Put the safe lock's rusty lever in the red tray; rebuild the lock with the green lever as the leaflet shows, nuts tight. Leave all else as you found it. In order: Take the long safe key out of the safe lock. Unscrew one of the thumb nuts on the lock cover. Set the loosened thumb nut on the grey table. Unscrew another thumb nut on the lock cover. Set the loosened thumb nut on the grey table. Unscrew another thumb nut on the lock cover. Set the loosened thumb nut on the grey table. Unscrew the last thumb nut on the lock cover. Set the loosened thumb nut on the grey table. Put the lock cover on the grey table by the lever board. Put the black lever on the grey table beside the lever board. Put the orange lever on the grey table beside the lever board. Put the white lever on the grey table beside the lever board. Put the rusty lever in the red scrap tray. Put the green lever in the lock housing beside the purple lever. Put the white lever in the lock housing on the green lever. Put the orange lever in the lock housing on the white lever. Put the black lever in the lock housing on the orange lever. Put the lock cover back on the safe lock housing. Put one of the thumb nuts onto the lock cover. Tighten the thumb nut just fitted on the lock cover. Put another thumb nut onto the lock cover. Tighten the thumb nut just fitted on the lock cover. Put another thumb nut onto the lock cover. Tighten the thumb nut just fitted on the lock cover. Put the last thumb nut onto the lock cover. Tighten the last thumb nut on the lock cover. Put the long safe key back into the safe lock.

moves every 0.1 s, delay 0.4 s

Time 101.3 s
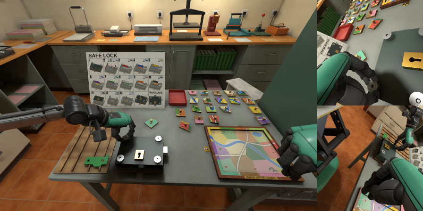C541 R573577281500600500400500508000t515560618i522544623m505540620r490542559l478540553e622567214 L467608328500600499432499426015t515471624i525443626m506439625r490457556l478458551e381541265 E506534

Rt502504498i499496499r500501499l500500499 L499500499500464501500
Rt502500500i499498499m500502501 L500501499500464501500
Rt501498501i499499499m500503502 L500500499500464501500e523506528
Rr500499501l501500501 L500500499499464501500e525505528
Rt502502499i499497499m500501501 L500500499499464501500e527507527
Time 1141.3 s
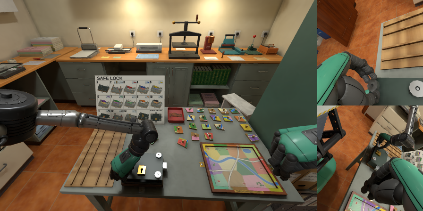C537 R573580289500600500400500508000t516560618i523546624m505541620r490542559l478541553e617578226 L467630315500600500587499549023t515472624i524435625m506433625r490457556l478458551e420547302 E506534

Lr500500504l501501504
Ll500500502
Ll500500502
Lr500500501
hold
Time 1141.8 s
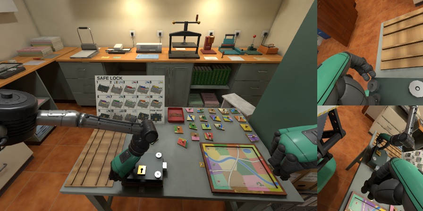C537 R573580289500600500400500508000t516560618i523546624m505541620r490542559l478541553e617578226 L467630314500600500587499549033t515477624i524429625m506429625r490459564l479461557e420547302 E506534

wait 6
L500500500500492500500
L500500499500483500500
L500499500500469500500
L499499500500458500500e488505495
L499500500500453499500e483504492
L500500500500452499500e479505490
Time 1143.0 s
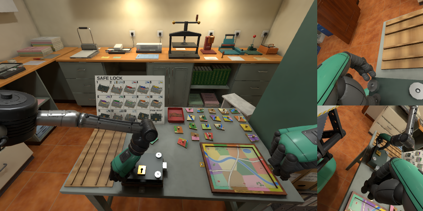C537 R573580289500600500400500508000t516561618i523546624m505541620r490542559l478541553e617578226 L468630314500600501581499559033t515477624i524429625m506429625r490460566l479461560e420548302 E506534

L500499500500451499500e476504487
L500500500500451499500e473504484
L499499500500452499500e470501481
L499500499500452499500e468501478
L499500500500452499500e467500474
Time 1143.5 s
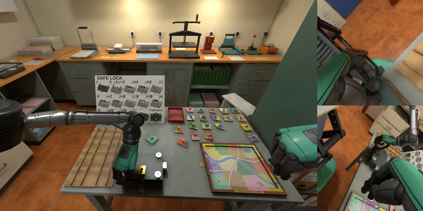C537 R573579289500600500400500508000t516561618i523546624m505541620r490542559l478541553e617578226 L468630315500600501511499599033t515477624i524429625m506429625r490460566l479461560e411550297 E506534

L500500500500451499500e468497472
L500500499500451499500
L500500499500452499500
L500499500501452499500
L500500499501452500500
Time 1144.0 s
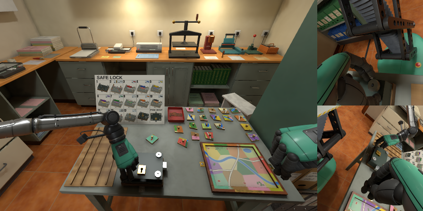C537 R573579289500600500400500508000t516560618i523546624m505541620r490542559l478541553e617577226 L468630315499600501430499572033t515477624i524429625m506429625r490460566l479461560e395550285 E506534

L500500499500456499500e483491475
L500499499501461499500
L501499500501465500500
L502500499500466500500
L501500499500467499500e494510485
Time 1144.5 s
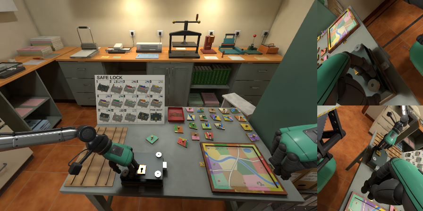C537 R573579289500600500400500508000t516561618i523546624m505541620r490542559l478541553e617577226 L467630315499600500400499493033t515477624i524429625m506429625r490460566l479461560e383547270 E506534

L500500499501465499500e496517485
L499500499500461500500e499519489
L500499500501458500500
Rt501498501i499497499m500503502 L500499500501455500500i499499500
L501499500501452500500
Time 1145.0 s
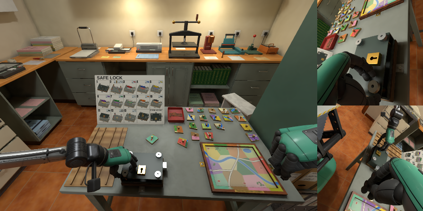C537 R573579289500600499400500508000t516561618i523546624m505541620r490542559l478541553e617577226 L467630315500600499423499436033t515477624i524429625m506429625r490460566l479461560e379549263 E506534

Rt501498501 L501499501500451500500
L501500500500451501500e528532527
L500500500500451501500e534531530
L501499499500454501500t500499500i500502500m500501500e535528528
L501500499499464501500t500497500i500501500m500502499e529522520
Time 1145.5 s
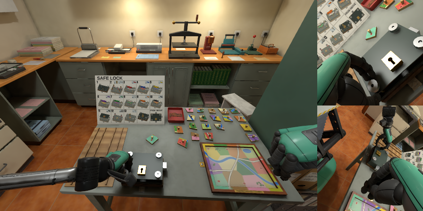C537 R573579289500600500400500508000t515559618i523545624m505541620r490542559l479541553e617578226 L467630315501600500495500400034t515477624i523429625m506429625r490460566l479461560e385562267 E506534

L501499499499477502500t500499500i500501500m500501500
L500500498499489502500t500498500i500501500m500502500
Lt501494499i500503499m500504499r500500498l500500498
Lt500499500i501500500m500501500r499500500l500501500
L500500500499500500500t500500501i500502501m500502501r500500501l500500501
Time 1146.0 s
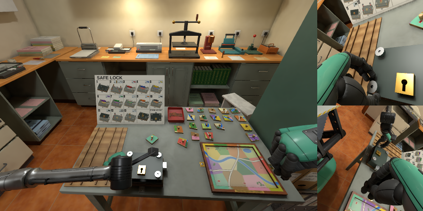C537 R573579289500600500400500508000t515559618i523545624m505541620r490542559l479541553e617578226 L467629314501600501561500421030t515475624i523430625m506430625r490460566l479461560e399573277 E506534

Lt499499501i500502501m500503501r500500501l500500501
Li500504500m500505500
Lt500495500i500506500m500506500
Lt500495500i500506500m500506500
Lt500501500i500505500m500500499
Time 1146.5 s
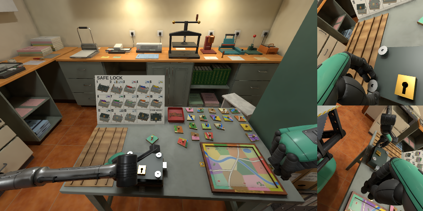C537 R573579289500600500400500508000t515559618i523545624m505541620r490542559l479541553e617578226 L467630314500600500564500423025t515473624i523432626m506434626r490460566l479461560e400574278 E506534

Lt500499500i500502500m500502499
Lt501494498i500503499m500505498l500500499
Lt501489497i499504498m500507498r500500497l500500497
Ll501500497
Lr500500497
Lr500500497l501499498
L500500500500503500500m499506498l500500498
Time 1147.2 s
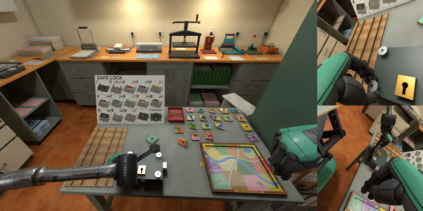C537 R573579289500600500400500508000t515559618i523545624m505541620r490542559l479541553e617578226 L467630314500600500563500423018t515471624i524438626m507437626r490460566l479461559e400574278 E506534

L500500500500510500500r500500497l500500498
L500500500500520500500t500492498r500500497l500500498
L500500500500529500500
L500500500500535500500
L500499500501537499500t499490498i500504499m500506498r500499498l500499498
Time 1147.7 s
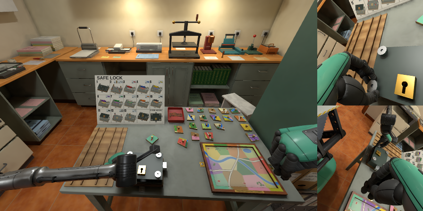C537 R573579289500600500400500508000t515559618i523545624m505541620r490542559l479541553e617578226 L467630314500600500558500419017t515470624i524438625m506437626r490460561l479461555e398573277 E506534

L500500500501537499500t499489497i500505499
L500500500500537500500t499487497i499505499m500507498
L499500500500537500500r500499499l500499499e482474483
L499500500500537499500
L499500500499537499500m500507497r500499499
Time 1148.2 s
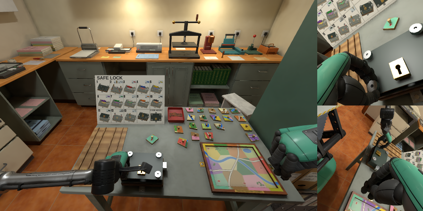C537 R573579289500600500400500508000t515559618i523545624m505541620r490542559l479541553e617578226 L467630315500600500502500400017t516470624i524439625m506438626r490459558l479460552e386563269 E506534

L499500500499537500500
L499500500500537499500
L499500501500535499500
L499500501500534499500e502491508
L499500501500535500500
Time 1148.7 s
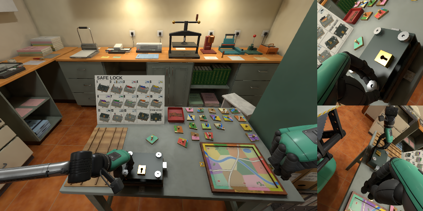C537 R573579289500600500400500508000t515559618i523545624m505541620r490542559l479541553e617578226 L467630315499600500438499421016t516469625i523439625m506437626r490458556l478459551e379552262 E506534

L500500501500535500500
L500500501499536500500
L500500501499537500500
L500500501500538499500
L500500501500538499500t498488496r499499499
